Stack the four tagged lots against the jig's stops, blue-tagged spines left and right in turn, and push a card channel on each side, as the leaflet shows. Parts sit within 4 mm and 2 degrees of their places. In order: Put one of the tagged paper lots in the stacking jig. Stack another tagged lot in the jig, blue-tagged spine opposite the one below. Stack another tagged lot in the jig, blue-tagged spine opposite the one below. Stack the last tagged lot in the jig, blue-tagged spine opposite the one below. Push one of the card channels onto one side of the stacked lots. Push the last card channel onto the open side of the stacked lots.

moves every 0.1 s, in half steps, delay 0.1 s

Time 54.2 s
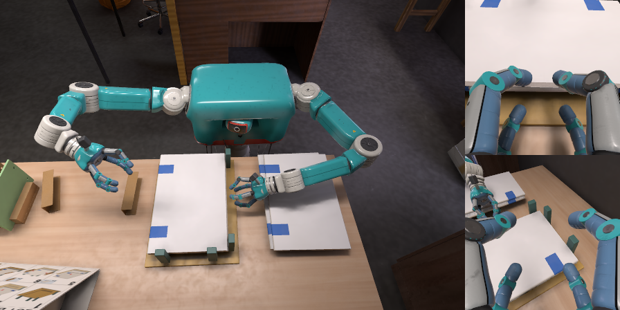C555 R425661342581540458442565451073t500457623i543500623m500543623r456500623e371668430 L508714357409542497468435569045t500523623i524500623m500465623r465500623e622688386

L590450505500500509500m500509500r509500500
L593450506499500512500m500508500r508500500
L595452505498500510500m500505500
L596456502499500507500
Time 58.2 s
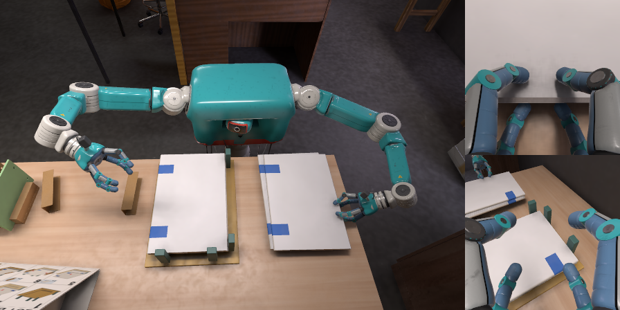C555 R425661342581540458442565451073t500457623i543500623m500543623r456500623e371668430 L603725346418557499459442570042t500528623i527500623m500472623r472500623e653695419

L501474502
L501474502
L501480502
Lm500501500r502500500
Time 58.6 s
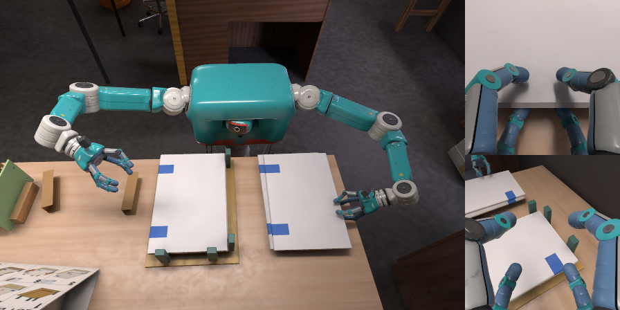C555 R425661342581540458442565451073t500457623i543500623m500543623r456500623e371668430 L603721346418557499459442570043t500528623i527500623m500471623r471500623e653693419

hold
Lt500496500i496500500m500501500r501500499
Li495500500r501500499
Lt500495500
Lt500495500i495500500
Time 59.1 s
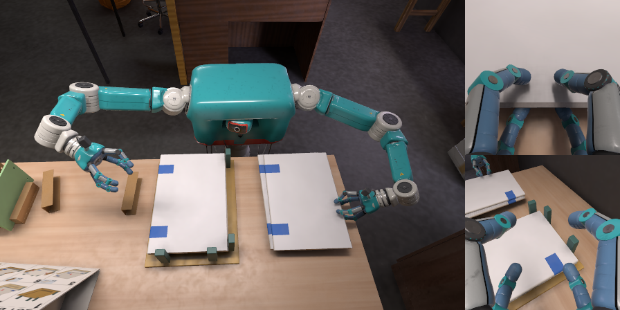C555 R425661342581540458442565451073t500457623i543500623m500543623r456500623e371668430 L603721346418557499459442570040t500525623i524500623m500471624r470500623e653693419

L501494502t500496500i495500500
Lt500496500i495500500r501500500
Lt500496500i495500500
Lt500496500i495500500
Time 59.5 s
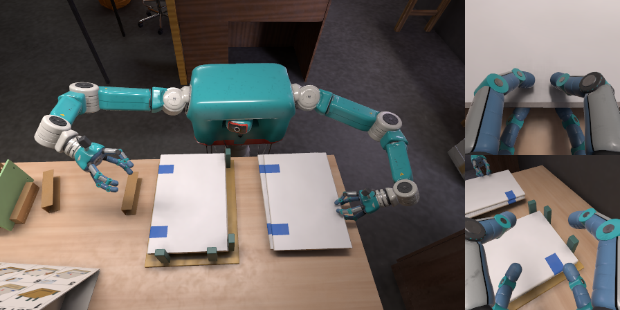C555 R425661342581540458442565451073t500457623i543500623m500543623r456500623e371668430 L603721346418557499459442570036t500520623i519500623m500471624r470500624e653693419

Lt500496500i495500500
Lt500496500i495500500m500501499
Lt500496500i495500500
Lt500496500i495500499
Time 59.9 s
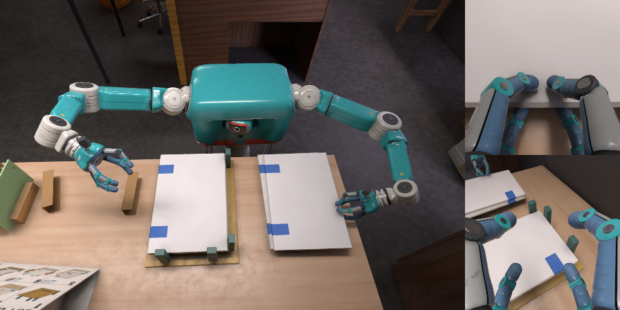C555 R425661342581540458442565451073t500457623i543500623m500543623r456500623e371668430 L603721346418557499459442570031t500515623i514500623m500471624r470500624e653693419

Lt500495500i494500500
Lt500496500i495500500m500501500
Lt500495500i495500500
Lt500495500i499500500
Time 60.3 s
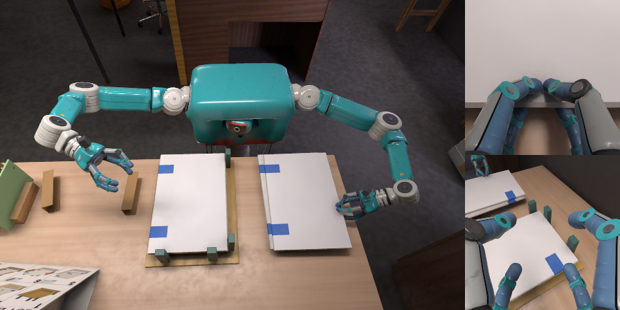C555 R425661342581540458442565451073t500457623i543500623m500543623r456500623e371668430 L603721346418557499459442570026t500510623i509500624m500470624r470500624e653693419

Lt500495500i500500499
Lt500495500r502500499
Lt500492494i485500491m500515494r516500494
Lt500480485i469500477m500533484r534500483
Lt500474477i462500465m500541474r542500473
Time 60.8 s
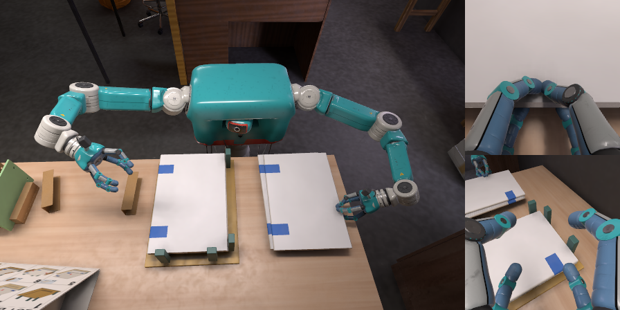C555 R425661342581540458442565451073t500457623i543500623m500543623r456500623e371668430 L603721346418557499459442570023t500506624i508500623m500470624r470500624e653693419

Lt500479484i467500473m500534481r535500480
L501498502499500498500t500480484i467500472
Lt500481485
Lt500478482i464500467m500537477r538500476
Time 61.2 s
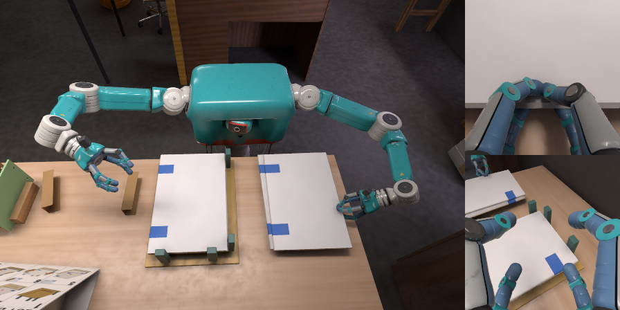C555 R425661342581540458442565451073t500457623i543500623m500543623r456500623e371668430 L603721346417556499460441570018t500504622i507500623m500473623r472500623e653694419

Lt500479483i465500469m500536478r537500478
Lt500481486i467500473m500533482r534500481
L501492502
L501476502500500504500m501533481
L496456502501500513500i467500472m501533481
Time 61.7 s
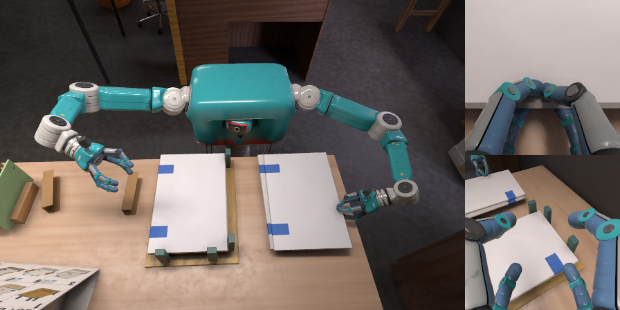C555 R425661342581540458442565451073t500457623i543500623m500543623r456500623e371668430 L603720346416555498460441570018t500504621i507500623m500473623r473500623e653694419

L489436501500500520500
L485420500500500524500t500478483i464500465m501534479r535500478
L478412501501498526500t500476479i463500463m501535477r536500476e500486500
L476408500500496524500t500473474i461500457m501536474r537500472e501484502
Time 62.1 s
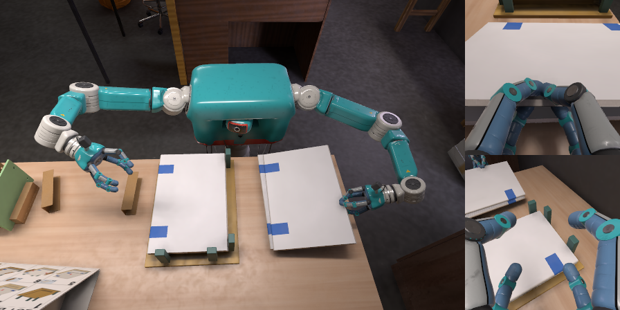C555 R425661342581540458442565451073t500457623i543500623m500543623r456500623e371668430 L600706346408540499471435570012t500504622i506500623m500479621r478500621e653693419

L474400501499488518500t500473475m501535476r536501474e506476513
R499496503 L468394502500480513500t500472474i461500458m501534476r535501475e511466524
L460394503499472507500i461500457m501533478r536501475e514454531
L452404505503466501500t500470473i460500456m501532479r536501475e511450534
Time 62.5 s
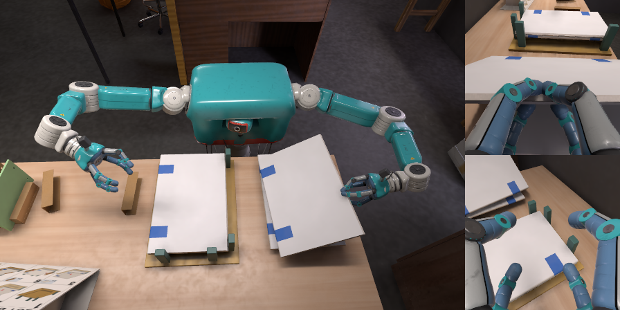C555 R425661342581541458442565451073t500457623i543500623m500543623r456500623e371667431 L594686345405530488470433568013t500506622i507500623m500480620r478500621e654688421

L444414504504462498500i460501455m501532479r535502475e507448530
L439424502503462497500t500470472i460501455m502532479r535502476e502450523
L438428500503462497500i460501455m502532480r535502476
R503496503500502500500 L439436497504462498500i460501455m502532480r535503476
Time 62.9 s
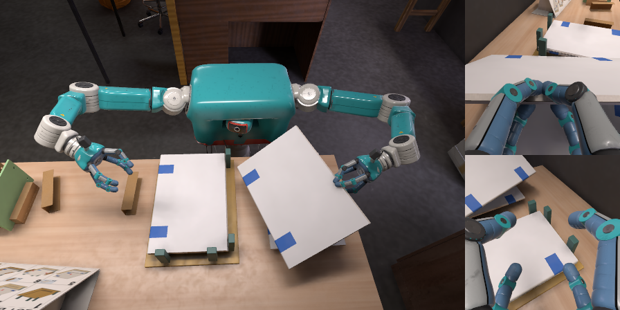C555 R425661342581541458442565451073t500457623i543500623m500543623r456500623e371668430 L581670345414535463449434556013t500506622i507500623m500480620r478500621e656676427

R521492502500508500500 L441448492502462499500i460501454m502532480r535503476
R541486499500516500500i499500500 L443460487501462502500i460502454m502532480r535503476
R564482495501526502500t500505500i493500499m500493499r507500499 L444472479499462503500t501470471i460502453m502532480r535504476
R579480494503532503500t500502500i498500500m500498500r503500500 L446482474497462503500i460502453m502531481r535504476
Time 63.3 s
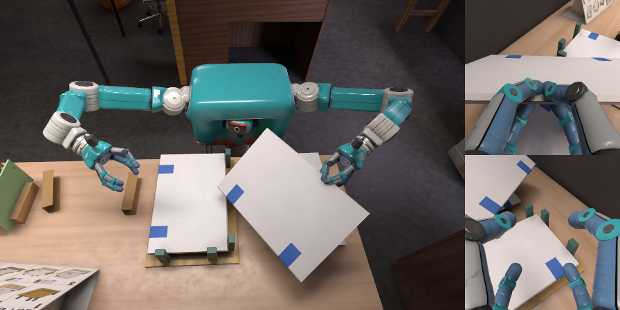C555 R431659341577541451438565457073t500457623i543500623m500543623r456500623e371667431 L569661342429539442434435538013t500506622i506500623m500480620r478500621e652666425

R588476495503534503500t500507500i491500499m500491499r509500499 L447492471495462504500i460502453m502531481r535504477
R590474494501536502500t500502500i499500500m500498500r502500500 L448496469494462507500i460502453m502531482r535504477
R591474493501536502500t500504499i494500499m500494499r506500499 L447498467494462507500t501469470i460502452m502531482r535504477
R591474493503536501500t500499500i502500500m500501500r499500500 L449496466494462505500t501469470i460502451m503530482r535505477
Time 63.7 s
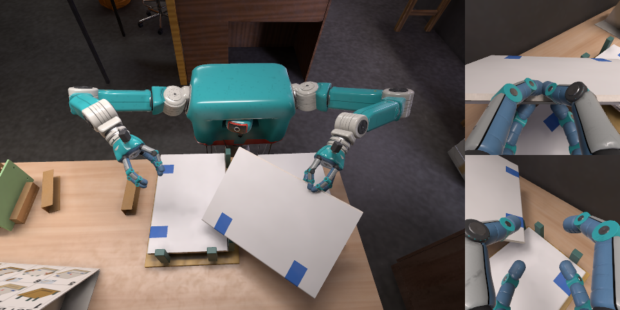C555 R450655339561544434427564475061t500462623i536500623m500537623r463500623e374666424 L558661335448538424426436518013t500506622i506500623m500480620r478500621e645659416

R590474494503538501500 L449496466494462505500t501469470i460502451m503530482r534505477
R590474494500538500500t500499501i501500501m500501501r499500501 L449494466494460505500t501469470i460502451m503530483r534505478
R591474493500538500500t500505499i493500499m500493499r507500499 L449494466492460506500t501469469i460502450m503530483r534505477
R591472491501538502500t500503500i498500500m500498500r502500500e602444420 L449496466491462504500t501469469i460502450m503529483r534505478
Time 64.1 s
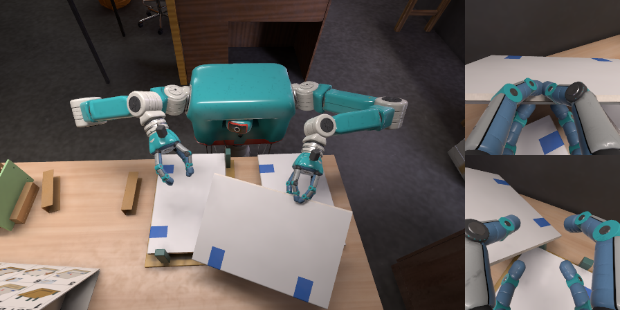C555 R470651337541546421423564496062t500462623i537500623m500537623r463500623e385660405 L548662327471536411424435498013t500506622i506500623m500480620r478500621e632655402

R591472493503538501500t500507499i491500498m500491498r510500498 L449496466493462503500t501469469i460503450m503529484r534505478
R591476493503536501500t500502501i500500501m500500501r500500501 L451496470493464503500t501469469i460503450m503529485r534506479e403484457
R589490488501534502500t500503500i495500500m500495500r505500500 L459496477491470504500t501469469i460503450m503529485r534506479
R585506483501528502500t500499500i502500501m500502501r497500501 L470494483493476503500t501469468i460503449m503528485r534506479
